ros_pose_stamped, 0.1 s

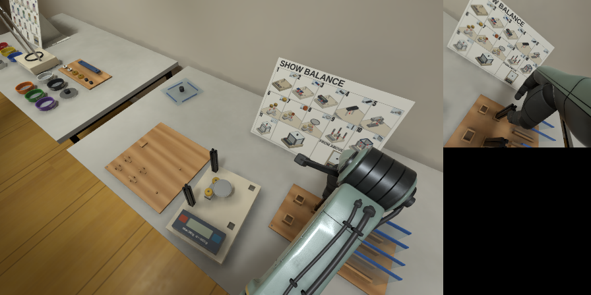R 708 107 170, 0 0 -100, 98 22 0, 18, tips 20 30 148, 20 82 150, 8 52 89, -13 48 79. Base. Camera 347 68 661, 34 50 -79, 80 -60 -3
pose: {position: {x: 0.7079, y: 0.1066, z: 0.1697}, orientation: {x: -0.626, y: -0.780, z: 0.001, w: 0.002}}
gripper: {position: 0.0180}
thumb: {thumb_x: 0.0197, thumb_y: 0.0301, thumb_z: 0.1485}
index: {index_x: 0.0200, index_y: 0.0821, index_z: 0.1500}
middle: {middle_x: 0.0080, middle_y: 0.0524, middle_z: 0.0892}
ring: {ring_x: -0.0133, ring_y: 0.0480, ring_z: 0.0792}
base: {forward: 0.0000, left: 0.0000, turn_left: 0.000}

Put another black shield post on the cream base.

pose: {position: {x: 0.7193, y: 0.0968, z: 0.1625}, orientation: {x: -0.629, y: -0.777, z: 0.001, w: 0.002}}
gripper: {position: 0.0184}
thumb: {thumb_x: 0.0194, thumb_y: 0.0300, thumb_z: 0.1483}
index: {index_x: 0.0198, index_y: 0.0810, index_z: 0.1501}
middle: {middle_x: 0.0079, middle_y: 0.0526, middle_z: 0.0895}
ring: {ring_x: -0.0133, ring_y: 0.0480, ring_z: 0.0793}
base: {forward: 0.0001, left: 0.0000, turn_left: 0.000}
